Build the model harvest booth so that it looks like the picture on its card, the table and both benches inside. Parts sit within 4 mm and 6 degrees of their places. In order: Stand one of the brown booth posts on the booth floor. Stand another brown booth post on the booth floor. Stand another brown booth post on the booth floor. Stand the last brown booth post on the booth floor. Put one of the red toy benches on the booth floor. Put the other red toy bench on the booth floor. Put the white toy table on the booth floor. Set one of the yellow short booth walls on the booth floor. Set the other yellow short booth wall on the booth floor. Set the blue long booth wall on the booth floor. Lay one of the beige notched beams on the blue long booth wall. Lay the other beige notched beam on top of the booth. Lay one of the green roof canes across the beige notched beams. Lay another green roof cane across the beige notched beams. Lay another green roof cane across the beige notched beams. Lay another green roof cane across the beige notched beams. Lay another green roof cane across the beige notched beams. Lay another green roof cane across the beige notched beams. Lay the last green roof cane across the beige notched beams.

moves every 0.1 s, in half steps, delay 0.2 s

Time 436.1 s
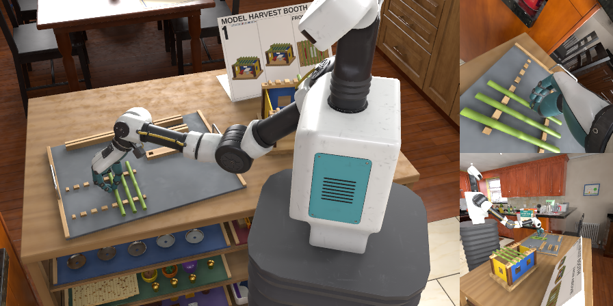C539 R410759531500600500407500464000t515538624i523552625m506552625r490540565l478539558e502706506

Rt500508499i500499499m500499499r500500497l501500498
Rt500507499
R503496500t500499500i500503500m500503500r500500499
Rt500493500i500508500m500508500r500500502l500500501
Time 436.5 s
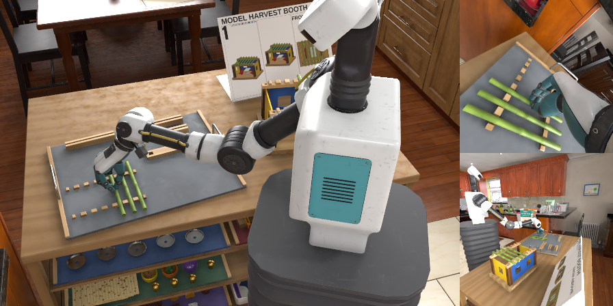C539 R410759531500600500407500464000t515541624i524552625m506551625r490540564l479539558e502706506

R503500500t500490501i501510501m500511501
R501502498t500491501i500508501l500500502
R504504498i500504500
R504504498
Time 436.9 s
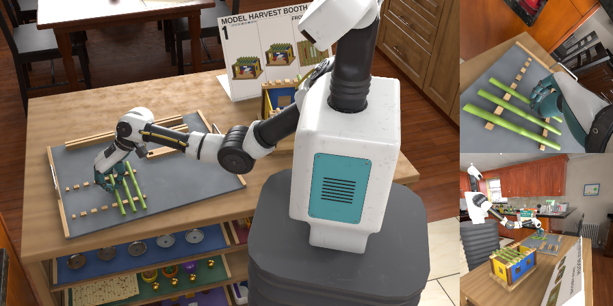C539 R410759531500600500407500464011t515534624i524560626m506560625r490540566l479539558e502706507

R506504499498498499500
R504502498
hold
R502498497
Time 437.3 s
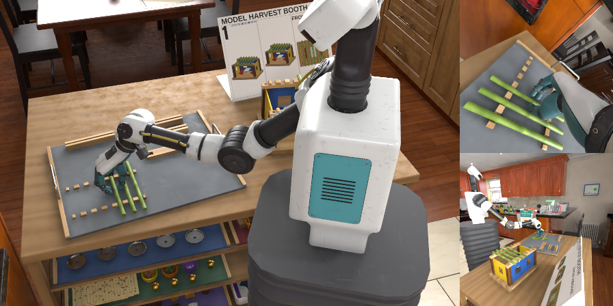C539 R411761532500600500407500463017t515531625i524563625m506563626r490540566l479539559e502706507

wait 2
R501498498
Rt500506500i500495500m500494500
R503500500
Rt500506500i500495500m500494500
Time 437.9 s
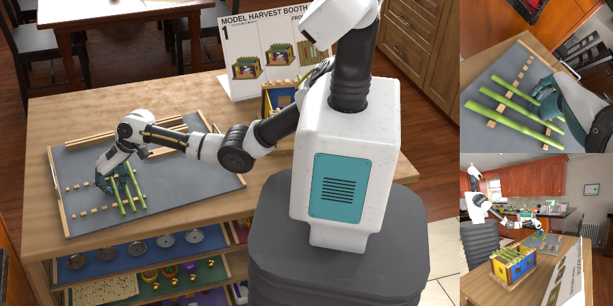C539 R411761532500600500407500463012t515533625i524560625m507560626r490540566l479539559e502706507

R502502497t499502499i500495500m500499499
Rt499503499i500499500m500498499
Rt500508498i499498499m500496498r500500499l500500499
Rt501512496i499497498m499494498r500500497l500500497
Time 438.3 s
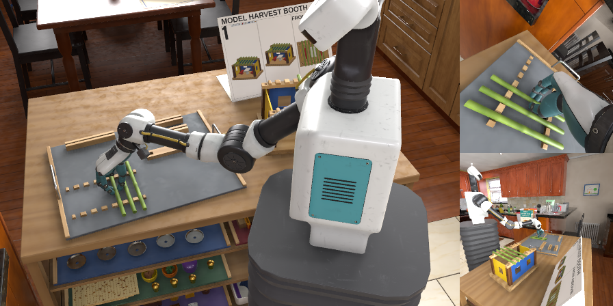C539 R411761532500600500407500463009t515534625i524557626m507558626r490540566l479539559e502706507

Rt501513496i499496498
Rr500500497l501500497
R502500497t501511497i499495499r500500497l501501498
Rl501501498
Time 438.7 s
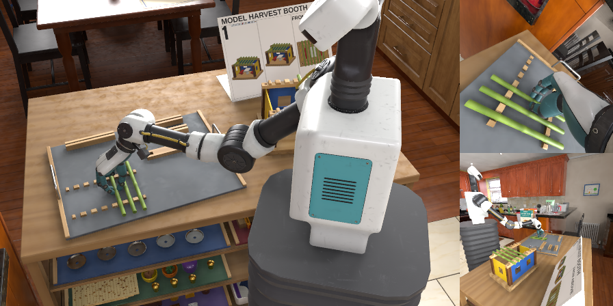C539 R411761532500600500407500463007t515536624i524557625m506557626r490540563l479539556e502706507

R502498497r500500497l500500498
hold
R502496497r500501497l500500498
R502490497
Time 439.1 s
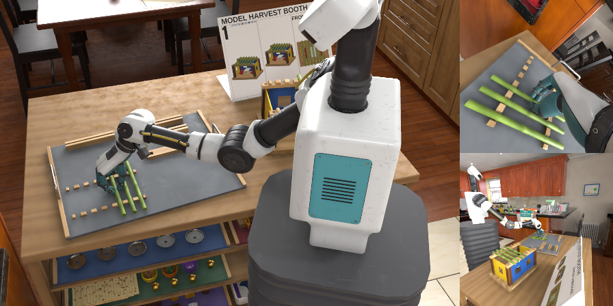C539 R411761532500600500407500463007t515536625i524557626m506557626r491540559l479540554e503706507

R502486497
R501484498i499495498m500494497r499501499l500501499
R500486497
R494488495
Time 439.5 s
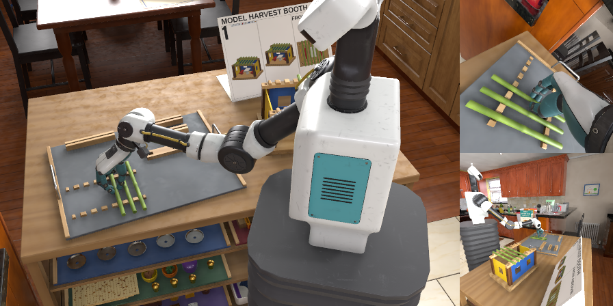C539 R411759532500600500407500463006t515536625i524557625m506557626r490541557l479541552e503707507

R488492493r500501499l500501499
R486496492
R488498493
R492498494
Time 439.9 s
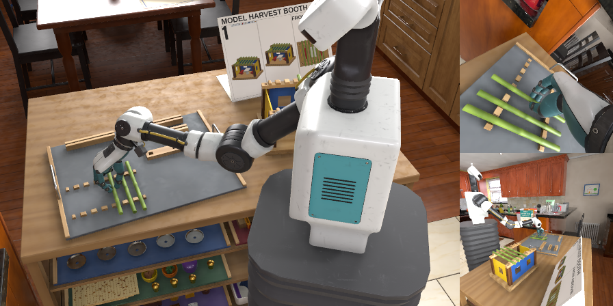C539 R409759531500600500407500463006t515536625i524557625m506557625r490542556l478542551e501705507

R498498496
hold
hold
hold
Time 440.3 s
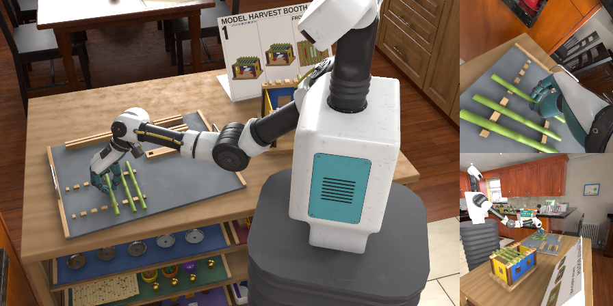C539 R408759530500600500407500463006t515536625i524557625m506557625r490542556l478542551e500704506

Rt500505498i500498499m500497499
Rt500499500i500500501m500499500
Rt500498500i500502500m500502500
Rt500496500i500504500m500504500
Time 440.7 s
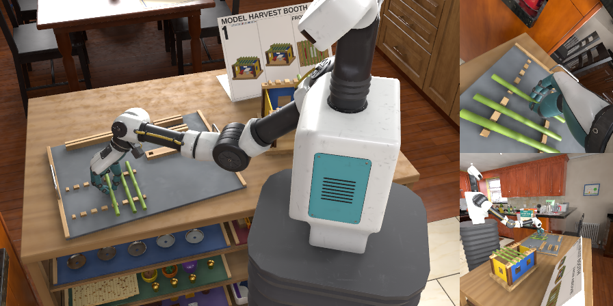C539 R408759530500600500407500463008t515534625i524558626m506557626r490542556l478542551e500704506

Ri500504500m500505500
Ri500503500r500500501l500500501
Rr500500503l500498504
Rr500499503l500499503
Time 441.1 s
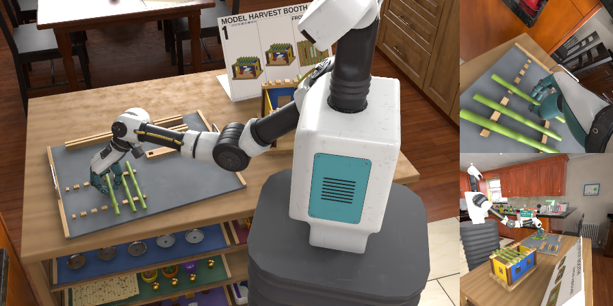C539 R408759530500600500407500463016t515531625i524562626m506562626r490542557l478542551e500704506

R501498498r500498507l501498505
R501500498r500499505l500500503
R502500497t500506500i500494500m500494500r500499506l501499505
Rr500500503
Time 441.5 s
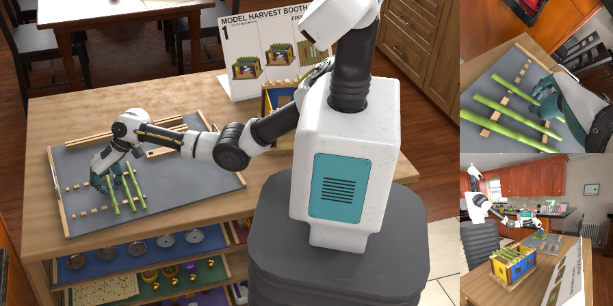C539 R408760530500600500407500463016t515531625i524562626m506563626r490540563l478540556e500704506

R502498497t500506500i500494500m500494500
Rt500502499i500498499m500498499
Rt500506498i499497499m500497498r500500499l500500499
Rt501509497i499496498m500496497r500500497l500500497
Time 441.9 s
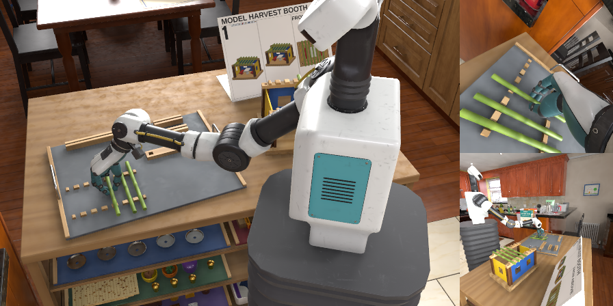C539 R408760530500600500407500463009t515534625i524558626m507558626r490540566l479539560e500704506

R501496498
Rr500500497l501500497
Ri499496499m499496499r500500497
Rr500500497l500500498
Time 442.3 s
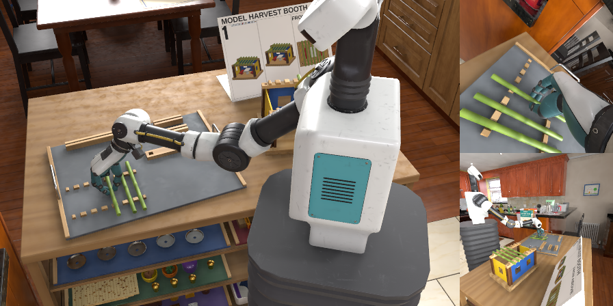C539 R408760530500600500407500463008t515535625i524557625m507558625r490540563l479539557e500704506

Rr500500497l500500498
hold
Rr500501498l500501498
hold
R501494498
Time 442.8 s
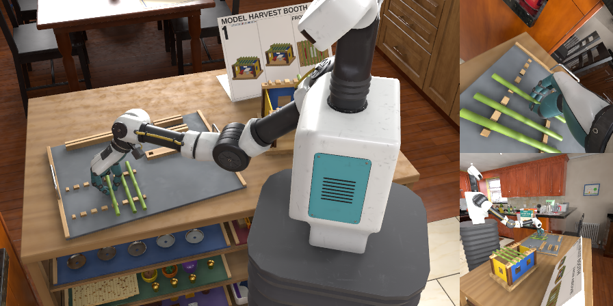C539 R408760530500600500407500463008t515535624i524558626m506557626r490540559l479540553e500704506

R501492498r499501499l500501499
R501490498
R502486497
R504480498
R509474502
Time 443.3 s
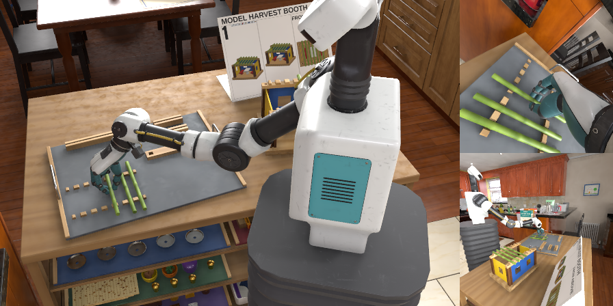C539 R408759530500600500407500463008t515535624i524558626m506557626r490541558l478541552e500704506

R514466508
R522460517500498500500
R528454525500496500500
R538452533500494500500
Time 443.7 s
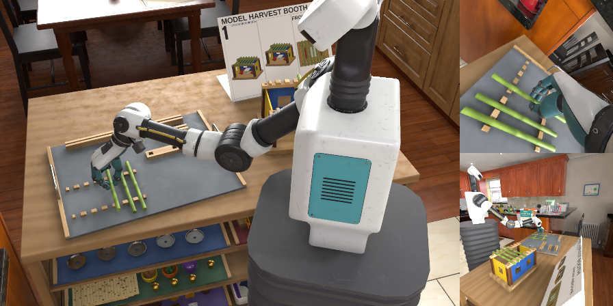C539 R409753532500600500407500463008t515535624i524558626m506557626r490541558l478541552e502706508

R546452539500494500500
R552456541500492500500
R552458541500490500500
R553460542498488499500
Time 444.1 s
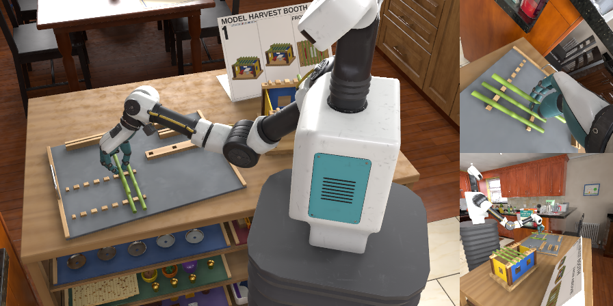C539 R418744540500600500409500459008t515535624i524558626m506557626r490541558l478541552e509707517

R553458542498488499500
R555460544500490500500
R556462545500490500500
R556462545500488500500
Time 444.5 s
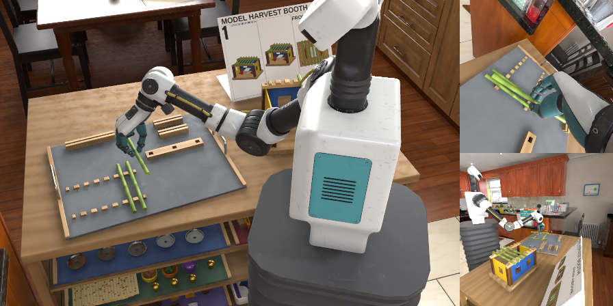C539 R431735551500600500413500451008t515535624i524558626m506557626r490541558l478541552e518706528

R555460544500488500500
R555458547498488499500
R555460547498490499500
R553462545500490500500
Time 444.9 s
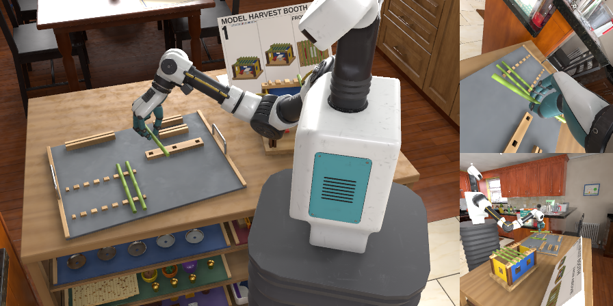C539 R441728560499600500417500444008t515535624i524558626m506557626r490541558l478541552e528700541

R553462542500490500500
R548466539500490500500
R539472531500492500500
R528478522501494498500
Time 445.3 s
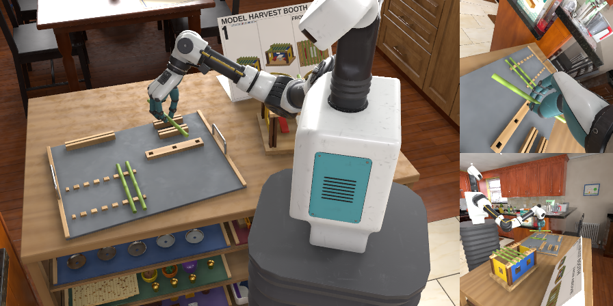C539 R452721570500600500421500438008t515535624i524558626m506557626r490541558l478541552e538692551

R519484515500496497500t500508497r500501500
R509490507498498499500
hold
R503496500
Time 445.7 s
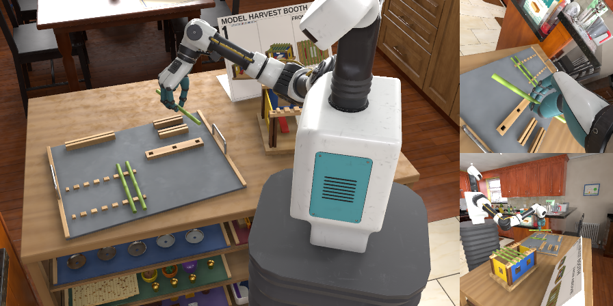C539 R458717575500600500424500435008t515535624i524558626m506557626r490542558l478541552e540688554

R502496497
hold
B500500497
B500500488
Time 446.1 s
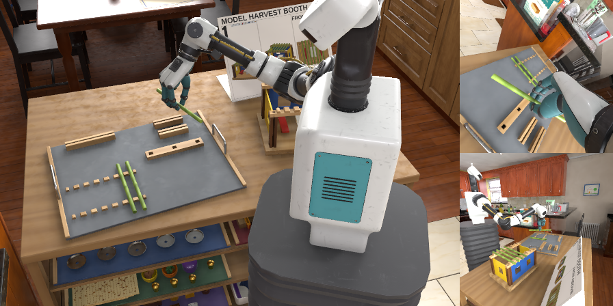C539 R458717575500600500424500435008t515535624i524558626m506557626r490542558l478541552e541688554

B500500474
B500500461
B500500450
B500500441
